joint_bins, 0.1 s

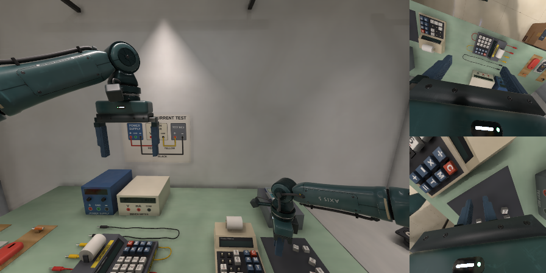R joints 102 44 -116 85 -79 73 -29, 521 -269 58, 0 0 -100, 92 -39 0, 24. L joints 127 24 -93 64 117 -115 45, 485 160 407, 0 0 -100, 0 100 0, 110. Torso joints 381. Base. Camera 122 -5 514, 98 -5 -20, -5 -100 0

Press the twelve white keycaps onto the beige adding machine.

124 130 129 112 130 129 120 55 128 128 128 128 128 128 128 255 128 128 128 128
